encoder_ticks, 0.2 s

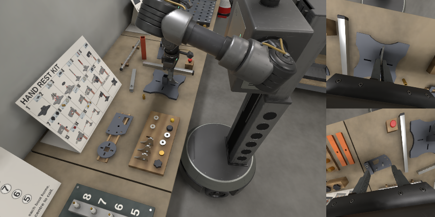R joints 123 48 -111 137 -77 17 -172, 389 -300 190, 0 0 -100, 19 98 1, 60. L joints 108 -9 -114 112 -58 7 15, 377 -30 74, -1 -1 -100, 24 97 -1, 5. Torso joints 707. Base. Camera 351 769 771, 5 -64 -77, -100 -9 1
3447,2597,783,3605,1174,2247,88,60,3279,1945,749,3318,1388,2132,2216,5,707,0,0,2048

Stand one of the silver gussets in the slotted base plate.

3448,2597,783,3605,1174,2247,88,60,3279,1935,748,3316,1383,2129,2224,0,707,0,0,2048
